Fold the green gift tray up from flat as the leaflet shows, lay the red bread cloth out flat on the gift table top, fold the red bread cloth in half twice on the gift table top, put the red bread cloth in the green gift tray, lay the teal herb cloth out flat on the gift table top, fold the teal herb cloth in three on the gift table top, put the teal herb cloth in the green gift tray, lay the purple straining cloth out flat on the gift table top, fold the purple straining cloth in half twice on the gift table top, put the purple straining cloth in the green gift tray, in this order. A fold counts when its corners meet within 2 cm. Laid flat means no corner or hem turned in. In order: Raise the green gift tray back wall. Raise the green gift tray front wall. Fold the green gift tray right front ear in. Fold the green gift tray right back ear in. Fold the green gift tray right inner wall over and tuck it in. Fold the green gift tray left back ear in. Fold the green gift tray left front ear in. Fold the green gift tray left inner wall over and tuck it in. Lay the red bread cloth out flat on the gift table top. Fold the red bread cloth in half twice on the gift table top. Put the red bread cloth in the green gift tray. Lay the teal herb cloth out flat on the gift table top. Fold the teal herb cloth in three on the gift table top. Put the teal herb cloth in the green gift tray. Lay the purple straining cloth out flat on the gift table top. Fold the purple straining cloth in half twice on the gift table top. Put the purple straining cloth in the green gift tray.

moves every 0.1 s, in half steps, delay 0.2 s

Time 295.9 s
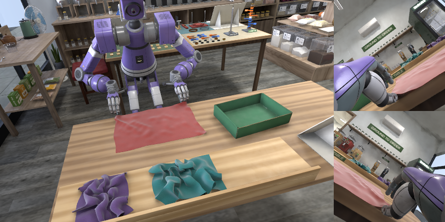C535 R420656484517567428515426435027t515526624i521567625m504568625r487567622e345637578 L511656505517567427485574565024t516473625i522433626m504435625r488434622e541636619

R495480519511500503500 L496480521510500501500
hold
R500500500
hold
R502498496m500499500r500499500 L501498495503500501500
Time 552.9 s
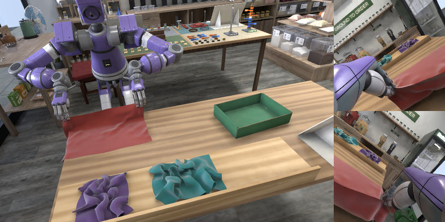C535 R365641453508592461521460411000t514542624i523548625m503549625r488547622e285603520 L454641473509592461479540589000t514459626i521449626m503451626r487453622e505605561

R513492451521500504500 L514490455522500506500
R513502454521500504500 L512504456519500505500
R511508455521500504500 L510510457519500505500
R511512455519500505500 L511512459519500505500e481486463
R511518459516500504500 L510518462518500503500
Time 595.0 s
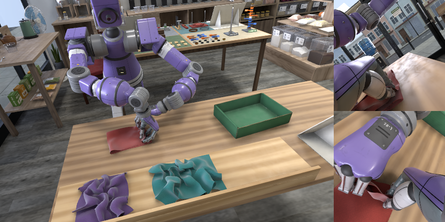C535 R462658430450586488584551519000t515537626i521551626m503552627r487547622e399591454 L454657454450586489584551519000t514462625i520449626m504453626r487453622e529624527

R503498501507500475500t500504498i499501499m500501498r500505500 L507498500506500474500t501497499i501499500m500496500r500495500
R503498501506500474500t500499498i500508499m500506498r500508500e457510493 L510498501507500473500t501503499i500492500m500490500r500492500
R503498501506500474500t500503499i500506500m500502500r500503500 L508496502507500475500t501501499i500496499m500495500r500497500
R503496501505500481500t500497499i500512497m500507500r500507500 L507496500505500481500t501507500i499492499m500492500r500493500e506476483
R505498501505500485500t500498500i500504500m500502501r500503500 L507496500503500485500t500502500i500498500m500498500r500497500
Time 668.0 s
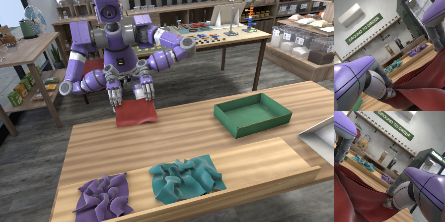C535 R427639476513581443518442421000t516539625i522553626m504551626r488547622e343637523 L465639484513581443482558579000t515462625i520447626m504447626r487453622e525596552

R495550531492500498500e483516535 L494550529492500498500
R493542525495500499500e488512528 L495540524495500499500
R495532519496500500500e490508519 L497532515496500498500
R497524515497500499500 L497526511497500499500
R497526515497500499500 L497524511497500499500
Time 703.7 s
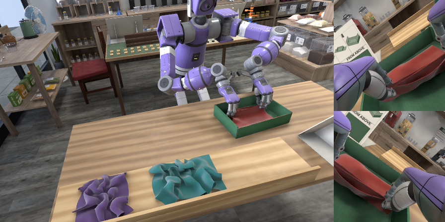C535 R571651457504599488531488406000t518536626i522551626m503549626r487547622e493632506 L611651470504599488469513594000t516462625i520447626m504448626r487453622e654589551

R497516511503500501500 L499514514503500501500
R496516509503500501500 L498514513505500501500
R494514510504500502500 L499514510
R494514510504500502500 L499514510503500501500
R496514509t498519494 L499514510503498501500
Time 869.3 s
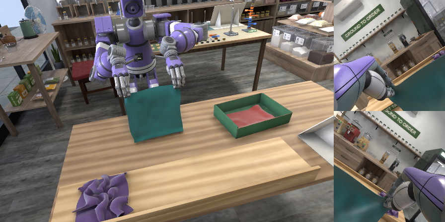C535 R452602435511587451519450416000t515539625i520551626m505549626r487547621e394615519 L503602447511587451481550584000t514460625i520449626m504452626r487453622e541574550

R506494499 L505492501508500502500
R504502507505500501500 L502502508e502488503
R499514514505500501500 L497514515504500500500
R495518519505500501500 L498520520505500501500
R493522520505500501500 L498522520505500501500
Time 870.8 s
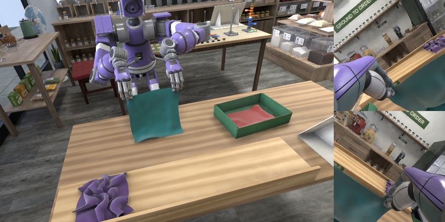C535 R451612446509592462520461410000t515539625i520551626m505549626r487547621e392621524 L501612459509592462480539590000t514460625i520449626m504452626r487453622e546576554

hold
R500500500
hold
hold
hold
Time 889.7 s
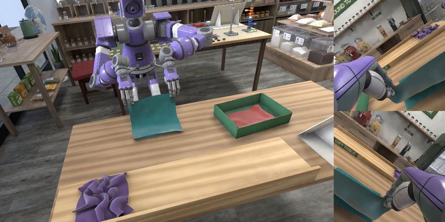C535 R447630463506596471521471407000t515539625i520551626m505549626r487547621e386633533 L497630477506596471478529593000t514460625i520449626m505452626r487453622e550584559

hold
hold
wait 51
L500500504
R500498500503500501500 L498500508503500501500
L496498509e502490499
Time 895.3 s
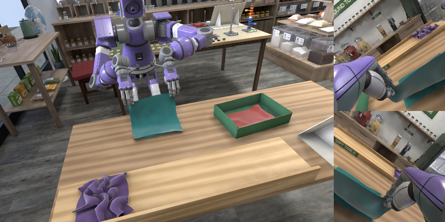C535 R447630463506596471521471407000t515539625i520551626m505549626r487547621e385633533 L497630478506596471478529593000t514460625i520449626m505452626r487453622e550584559

L496496509
L497498511502502499500
R500496500 L498498508
R500498500503500501500 L499500505
L499500503
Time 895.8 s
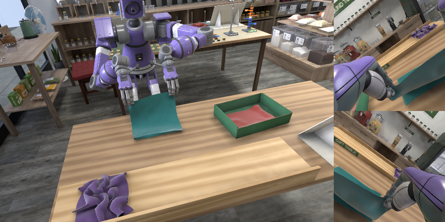C535 R447630463506596472521472406000t515539625i520551626m505549626r487547621e386633533 L496630480506596473479528594000t514460625i520449626m505452626r487453622e551583560

R500500500500500500500
hold
hold
hold
hold
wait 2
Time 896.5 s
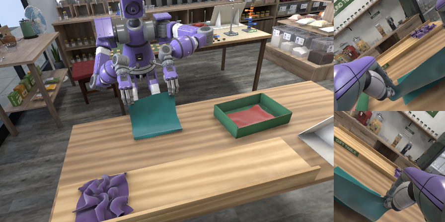C535 R447630464506596473521472406000t515539625i520551626m505549626r487547621e386633532 L496630481506596473479528594000t514460625i520449626m505452626r487453622e551583560

hold
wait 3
R503482477497500499500 L506482474497500499500
R509466456492500498500 L513464446493500500500
R510458446490500499500 L516456436490500499500
R512456445490500499500 L516456436490500499500e486480483
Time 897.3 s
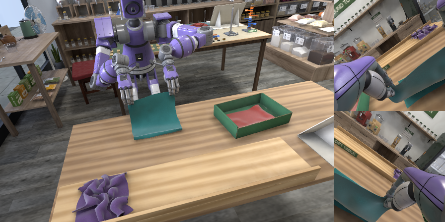C535 R447627460506596472521471407000t515539625i520551626m505549626r487547621e387632531 L497627477507596471479529593000t514460625i520449626m505452626r487453622e551583559

R512456449492500498500 L515454441490500499500
R512456452491500496500 L514452444490500499500
R512454452489500497500 L512454445490500499500
R510454453490500499500 L510458446491500496500
R509460456490500499500 L511462450492500498500
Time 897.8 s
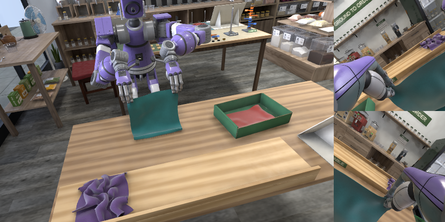C535 R450617447508593465520464409000t515539625i520551626m505549626r487547621e393624524 L501616462508593464479537591000t514460625i520449626m505452626r487453622e547578555

R508468458492500498500e509470483 L511466455492500498500e483486487
R509472460492500498500 L510470457492500498500e483486487
R507472464492500498500 L510472462492500498500e483490487
R505480481 L505480481
R501488497 L501490502
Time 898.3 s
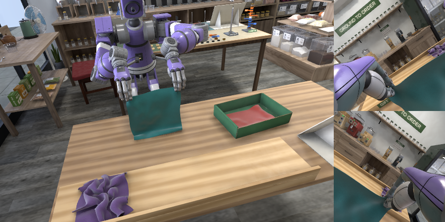C535 R453606434509590457520456412000t515539625i520551626m505549626r487547621e397615519 L504606448510590457481544588000t514460625i520449626m505452626r487453622e542575550

R500490507 L497490511
R498490508 L498490513
R497498511 L497500515501500502500
R496510514503500501500 L497510518503500501500
R496514514505500501500 L495514519505500501500
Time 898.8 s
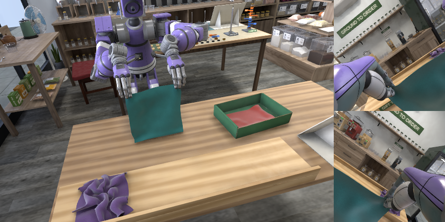C535 R453602434510589456519455413000t515539625i520551626m505549626r487547621e397613518 L504602448510589456481545587000t514460625i520449626m505452626r487453622e542574550

R495514512505500501500 L495514519
R496514514505500501500 L495514519505500501500
R497516515505500501500 L497516518505500501500
R497518515 L495518519504500500500
R497522518503500501500 L496522521504500500500
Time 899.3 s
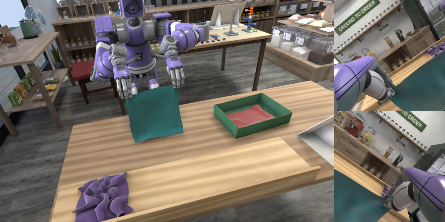C535 R453606438509591459520459411000t515539625i520551626m505549626r487547621e396615519 L502606453509591460480541589000t514460625i520449626m505452626r487453622e544575552

R495526519504500500500 L495524524e508502507
R496526521 L495526524503500501500
R496524521504500502500 L495524524503500501500
R495522519504500502500 L495522524504500502500
R495524519 L495524524505500501500
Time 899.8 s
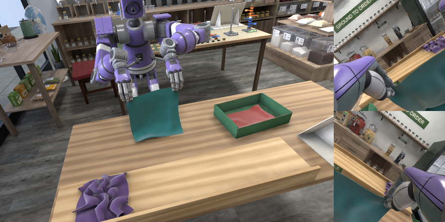C535 R452612443509592462520461410000t515539625i520551626m505549626r487547621e394620522 L501612459508592462480539590000t514460625i520449626m505452626r487453622e546576554

R497522518503500501500 L496522521
R497520518504500500500 L496522521503500501500
R495522519 L496522521503500501500
R495520519503500501500 L493520520504500500500
R495520519504500502500 L494520522
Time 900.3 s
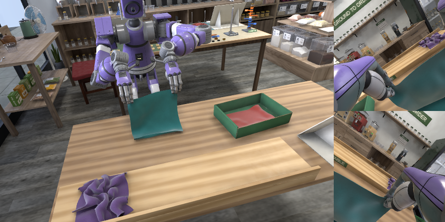C535 R450618448508593465520464409000t515539625i520551626m505549626r487547621e392624525 L500619466507593465479536591000t514460625i520449626m505452626r487453622e548579556

R497520518 L496520521503500501500
R496522521503500501500 L496520521504500502500
R495520519504500500500 L496520521e506500506
R494518517505500501500 L496520521503500501500e506500506
R495520519 L496518521504500500500
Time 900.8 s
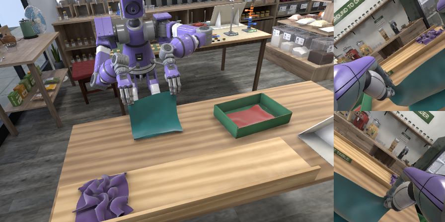C535 R449624454507594467521466408000t515539625i520551626m505549626r487547621e390629528 L498624471507594468479533592000t514460625i520449626m505452626r487453622e549582557

R497520518503500501500 L495518519
R498512513 L497512511503500501500
L500506504
hold
hold
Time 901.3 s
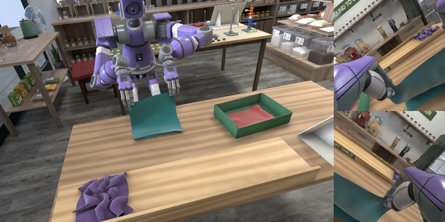C535 R448628458507595470521469407000t515539625i520551626m505549626r487547621e388632531 L497628476507595470479531593000t514460625i520449626m505452626r487453622e550583558

hold
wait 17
R499510505503500501500 L501510497
R497520511 L501520495503500501500
R496524514505500501500 L503524494505500501500
R495524512505500501500e489504509 L502522492505500501500
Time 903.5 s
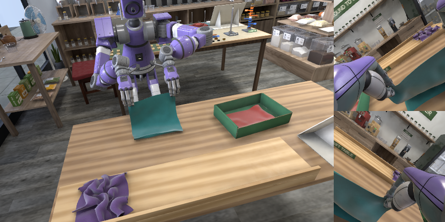C535 R448629458507595470521470407000t515539625i520551626m505549626r487547621e388632531 L497629476507595470479531593000t514460625i520449626m505452626r487453622e550583558

R499520503505500501500 L503520485505500501500
R502518492505500501500 L505520476505500501500
R504518486507500500500 L507520473507500500500
R503518485507500500500 L509516472507500500500
R503516482508500502500 L507512473506500503500
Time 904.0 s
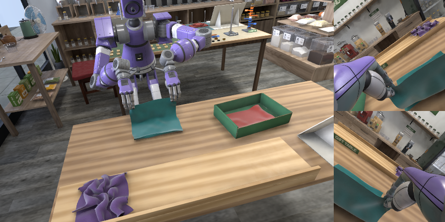C535 R448634460506596474521474406000t515539625i520551626m505549626r487547621e387633532 L498634473505597475478526594000t514460625i520449626m505452626r487453622e548585556

R504512479508498502500 L507512475506500503500
R506512478507498500500 L505512476507500500500
R505512476505500501500 L504512475507500500500
R503512477506500503500 L506512474506500503500e484494484
R505512481508500502500 L507510475506500503500
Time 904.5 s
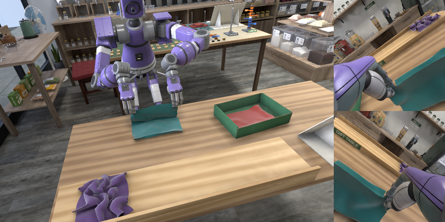C535 R449639455505598482522482404000t515539625i520551626m505549626r487547621e390631530 L500639465504598482478518596000t514460625i520449626m505452626r487453622e544586553

R503506489 L505506485
R500502496
hold
hold
L500500500
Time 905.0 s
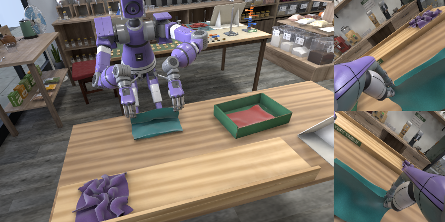C535 R450641451503599487522487403000t515539625i520551626m505549626r487547621e393629528 L501641461503599486478514597000t514460625i520449626m505452626r487453622e541585550

hold
hold
hold
hold
hold
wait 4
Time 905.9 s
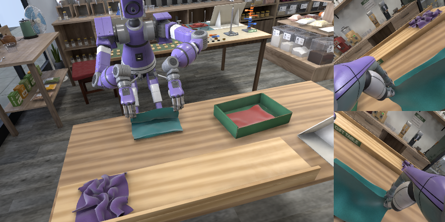C535 R449641451503599487522486403000t515539625i520551626m505549626r487547621e392629528 L501641461503599486478514597000t514460625i520449626m505452626r487453622e541585550

hold
hold
hold
hold
hold
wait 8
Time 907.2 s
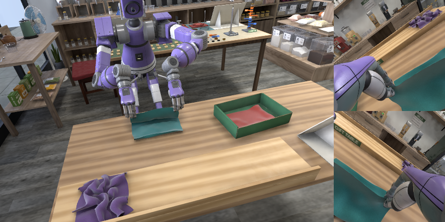C535 R449641451503599487522486403000t515539625i520551626m505549626r487547621e392629528 L501641461503599486478514597000t514460625i520449626m505452626r487453622e541585550

hold
hold
hold
hold
hold
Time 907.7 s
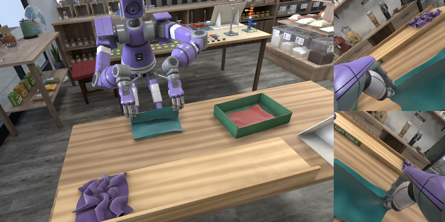C535 R449641451503599487522486403000t515539625i520551626m505549626r487547621e392629528 L501641461503599486478514597000t514460625i520449626m505452626r487453622e541585550

hold
hold
hold
hold
hold
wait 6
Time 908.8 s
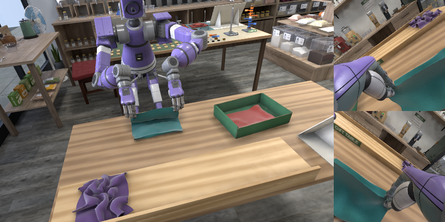C535 R449641451503599487522486403000t515539625i520551626m505549626r487547621e392629528 L501641461503599486478514597000t514460625i520449626m505452626r487453622e541585550

hold
hold
hold
hold
hold
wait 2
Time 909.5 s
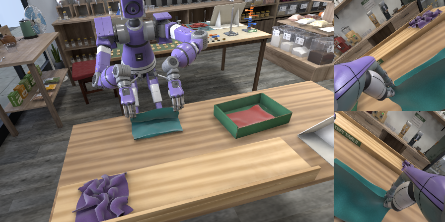C535 R449641451503599487522486403000t515539625i520551626m505549626r487547621e392629528 L501641461503599486478514597000t514460625i520449626m505452626r487453622e541585550

hold
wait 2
R503506489503500501500 L503504489504500500500
R504510479507500500500 L505510481507500500500
R504512475510500501500 L505512476510500501500
R505512476508500502500 L505512476510500501500
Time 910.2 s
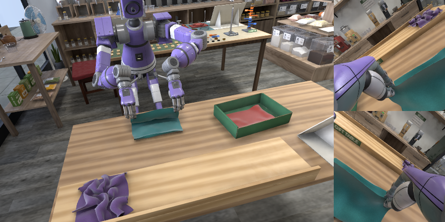C535 R450642450503599488522488403000t515539625i520551626m505549626r487547621e393628527 L501642459503599488478512597000t514460625i520449626m505452626r487453622e541585549

R505512476508500502500 L506512474508500502500
R505510476508500502500 L505512476508500502500
R504506486505500501500 L504506486
hold
hold
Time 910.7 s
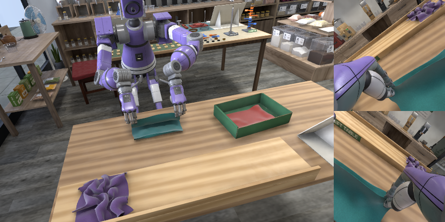C535 R451645444501600496522496403000t515539625i520551626m505549626r487547621e398623523 L502645454501600496478504597000t514460625i520448626m505452626r487453622e534586545

hold
hold
hold
R501502495 L501502497501500502500
R503502489503500501500 L501502495503500501500
R504502486 L501504495503500501500
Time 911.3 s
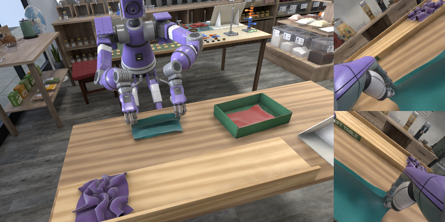C535 R451645444501600497522497403000t515539625i520551626m505549626r487547621e399622523 L503645453501600497478504597000t514460625i520448626m505452626r487453622e534586544

R504502486503500501500 L503502494503500501500
R502502487503500501500 L501502495503500501500
R501502490503500501500 L500502493503500501500
R500502493
hold
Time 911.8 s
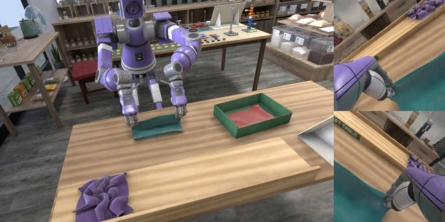C535 R452646441500600500522500402000t515539625i520551626m505549626r487547621e402619521 L503646452500600499478501597000t514460625i520448626m505452626r487453622e532587543

hold
hold
hold
R498492513495500499500 L498490513496500498500
R495482524490500499500 L496478525492500498500
R494478529489500497500 L495470531487500498500
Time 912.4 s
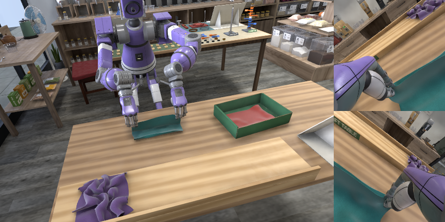C535 R452646440500600500522499402000t515539625i520551626m505549626r487547621e402619521 L503646452500600499478501597000t514460625i520448626m505452626r487453622e531587543

R494480529489500497500 L493470532487500498500e533482522
R491482528489500497500 L492474530489500497500
R493480527487500498500 L492474530489500497500
R494480526487500498500 L491472537487500498500
R496482525487500498500 L490470543487500498500
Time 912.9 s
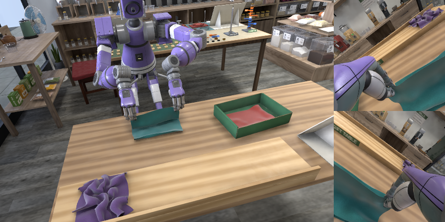C535 R450640447503599488522488403000t515539625i520551626m505549626r487547621e396625525 L501639459503599488478512597000t514460625i520449626m505452626r487453622e540584548

R496484525487500498500 L491470544489500497500
R495484524487500498500e476512514 L490472543489500497500
R497488518491500496500 L491478537489500497500
R498492513492500498500 L492486530492500498500
R498496513495500499500 L492490526495500499500
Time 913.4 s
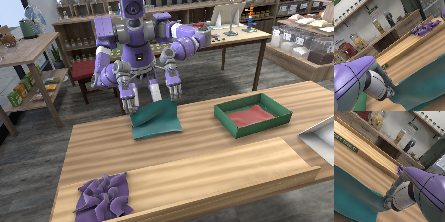C535 R449635454505597476521476405000t515539625i520551626m505549626r487547621e390630529 L499631470505597476478524595000t514460625i520449626m505452626r487453622e547582555

R500494512495500499500 L495490524495500499500
L495494519e507492508
L496498516
R502502499 L497500511
L497502511
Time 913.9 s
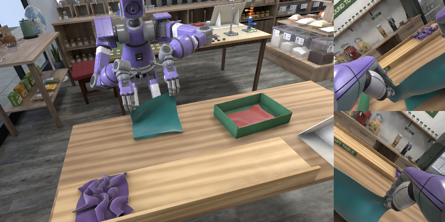C535 R449634456507596472521471407000t515539625i520551626m505549626r487547621e388632531 L497628476506596471478529593000t514460625i520448626m505452626r487453622e550582558

hold
hold
hold
R500478491497500499500 L505488481497500499500
R498454485493500500500 L511478459495500499500
